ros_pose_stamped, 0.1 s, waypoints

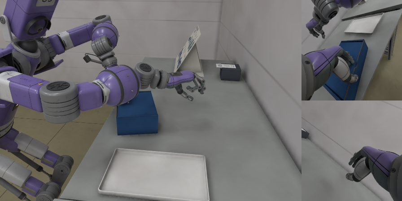R 763 -78 937, 60 15 -79, 76 19 62, 29, tips 15 25 124, 23 69 125, 6 69 126, -10 40 66. L 455 10 874, -8 6 -100, -79 60 10, 41, tips 15 -19 124, 23 -74 125, 6 -75 125, -10 -40 66. Base. Camera 619 -945 1300, -2 91 -41, 100 3 1
right_pose: {position: {x: 0.7632, y: -0.0780, z: 0.9374}, orientation: {x: 0.583, y: 0.744, z: 0.258, w: 0.200}}
right_gripper: {position: 0.0289}
right_thumb: {thumb_x: 0.0153, thumb_y: 0.0248, thumb_z: 0.1245}
right_index: {index_x: 0.0234, index_y: 0.0688, index_z: 0.1252}
right_middle: {middle_x: 0.0059, middle_y: 0.0686, middle_z: 0.1256}
right_ring: {ring_x: -0.0099, ring_y: 0.0401, ring_z: 0.0657}
left_pose: {position: {x: 0.4547, y: 0.0105, z: 0.8737}, orientation: {x: 0.445, y: -0.894, z: -0.045, w: 0.020}}
left_gripper: {position: 0.0406}
left_thumb: {thumb_x: 0.0151, thumb_y: -0.0186, thumb_z: 0.1244}
left_index: {index_x: 0.0233, index_y: -0.0739, index_z: 0.1253}
left_middle: {middle_x: 0.0062, middle_y: -0.0746, middle_z: 0.1249}
left_ring: {ring_x: -0.0099, ring_y: -0.0403, ring_z: 0.0660}
base: {forward: 0.0000, left: 0.0000, turn_left: 0.000}

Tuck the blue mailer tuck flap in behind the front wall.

right_pose: {position: {x: 0.7632, y: -0.0782, z: 0.9374}, orientation: {x: 0.583, y: 0.744, z: 0.257, w: 0.200}}
right_thumb: {thumb_x: 0.0152, thumb_y: 0.0250, thumb_z: 0.1244}
right_index: {index_x: 0.0236, index_y: 0.0681, index_z: 0.1256}
right_middle: {middle_x: 0.0059, middle_y: 0.0682, middle_z: 0.1255}
right_ring: {ring_x: -0.0100, ring_y: 0.0402, ring_z: 0.0650}
left_pose: {position: {x: 0.4547, y: 0.0105, z: 0.8757}, orientation: {x: 0.445, y: -0.894, z: -0.049, w: 0.021}}
left_gripper: {position: 0.0421}
left_thumb: {thumb_x: 0.0152, thumb_y: -0.0187, thumb_z: 0.1244}
left_index: {index_x: 0.0235, index_y: -0.0763, index_z: 0.1260}
left_middle: {middle_x: 0.0063, middle_y: -0.0750, middle_z: 0.1250}
left_ring: {ring_x: -0.0104, ring_y: -0.0402, ring_z: 0.0661}
base: {forward: -0.0001, left: -0.0001, turn_left: 0.000}
